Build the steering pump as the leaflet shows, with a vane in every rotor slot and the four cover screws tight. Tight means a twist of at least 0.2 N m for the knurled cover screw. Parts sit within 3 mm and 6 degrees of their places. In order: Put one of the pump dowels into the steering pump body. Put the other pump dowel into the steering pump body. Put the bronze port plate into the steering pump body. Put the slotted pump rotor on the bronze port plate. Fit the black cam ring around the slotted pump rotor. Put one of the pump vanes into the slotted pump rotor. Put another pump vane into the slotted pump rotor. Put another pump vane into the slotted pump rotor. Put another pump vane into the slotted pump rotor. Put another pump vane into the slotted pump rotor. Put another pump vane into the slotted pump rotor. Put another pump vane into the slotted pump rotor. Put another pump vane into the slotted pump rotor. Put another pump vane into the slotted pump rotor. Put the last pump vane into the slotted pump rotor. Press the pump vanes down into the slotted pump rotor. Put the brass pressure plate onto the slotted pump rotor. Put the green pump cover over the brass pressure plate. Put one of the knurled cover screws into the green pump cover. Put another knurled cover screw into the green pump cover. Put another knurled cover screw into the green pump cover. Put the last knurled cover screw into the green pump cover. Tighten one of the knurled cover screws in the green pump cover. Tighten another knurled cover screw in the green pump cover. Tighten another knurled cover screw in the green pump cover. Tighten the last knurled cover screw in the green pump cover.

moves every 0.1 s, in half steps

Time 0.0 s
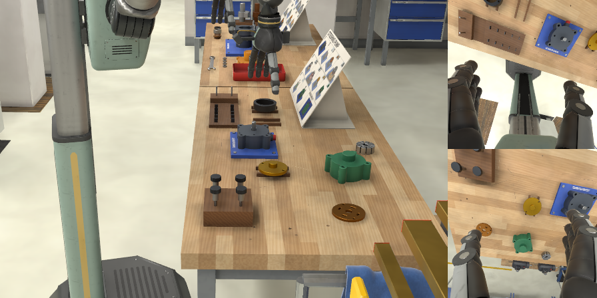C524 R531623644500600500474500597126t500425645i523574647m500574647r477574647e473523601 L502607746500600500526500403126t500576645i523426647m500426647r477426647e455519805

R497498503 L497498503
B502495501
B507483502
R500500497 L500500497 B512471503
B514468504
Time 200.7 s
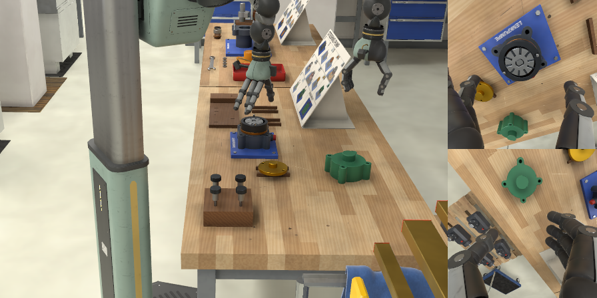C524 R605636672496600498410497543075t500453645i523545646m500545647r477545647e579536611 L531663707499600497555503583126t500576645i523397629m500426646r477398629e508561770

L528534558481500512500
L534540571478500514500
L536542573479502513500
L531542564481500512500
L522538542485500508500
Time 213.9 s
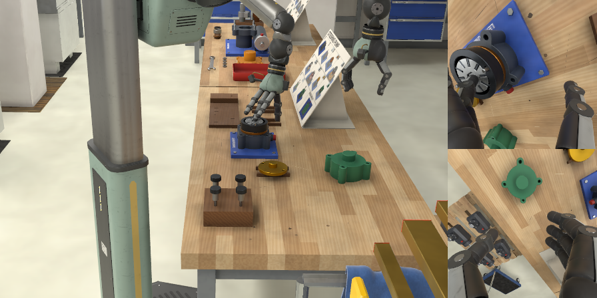C524 R604636672496600498410497543075t500453645i523545646m500545647r477545647e579536611 L538680723483595475554530579126t500576644i523397629m500424646r477398629e499572778

hold
L507506510m500539507
L508496512m500540507
L511488515507494496500
L510496518507494496500m500535506
L513508518509496495500m500526504
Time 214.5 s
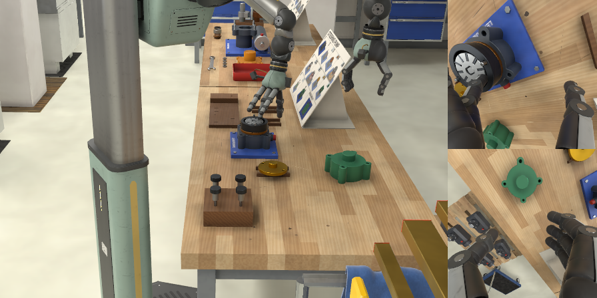C524 R605636672496600498410497543075t500453645i523545646m500545647r477545647e579536611 L541678725484596476552529580123t500576644i523397629m500436650r477398629e499570779

L509508516m500523504
L505508512m500525504
Lm500520503
L498510504506498497500m500519503
Lm500517503
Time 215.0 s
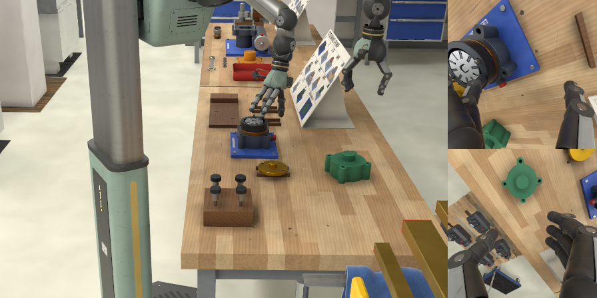C524 R605636672496600498410497543075t500453645i523545646m500545647r477545647e579536611 L542678727485596477552528581124t500576645i523397629m500434650r477398629e500570779

Lm500516503
Lm500514503
L493506495m500513503
L489504491m500511503
L486504488m500509502
L487504485m500505501
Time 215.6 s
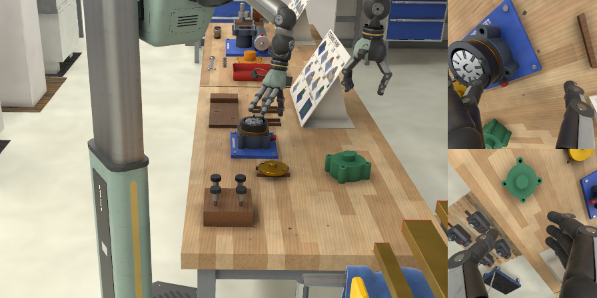C524 R605636672496600498410497543075t500453645i523545646m500545647r477545647e579536611 L541677725485596477552527581119t500576645i523397629m500439650r477398629e499570779

L486506488m500501501
Lm500497500
Lm500496499
Lm500494499
Lm500494498
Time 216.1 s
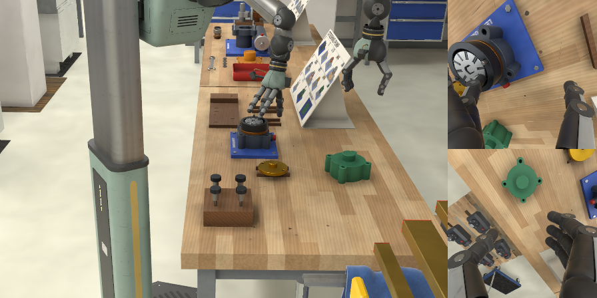C524 R605636672496600498410497543075t500453645i523545646m500545647r477545647e579536611 L540678725486597478552526582126t500576645i523397629m500432649r477398629e499570779

Lm500494498
L493498495m500495498
L492494494m500495498
L495494497
hold
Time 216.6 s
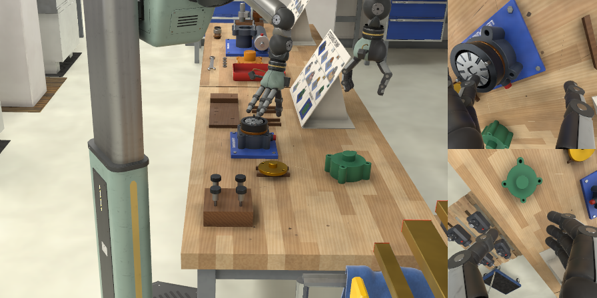C524 R605636672496600498410497543075t500453645i523545646m500545647r477545647e579536611 L540677724486597479552525582126t500576645i523397629m500426646r477398629e499570779

hold
Lm500500501
Lm500501500
L500500503m500501500
L501502507
L502502509
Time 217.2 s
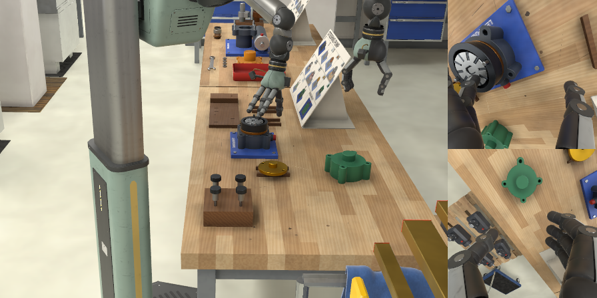C524 R605636672496600498410497543075t500453645i523545646m500545647r477545647e579536611 L540678724486597479552525582126t500576644i523397629m500426647r477398629e499570779

L504502510
hold
hold
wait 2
L497500500
hold
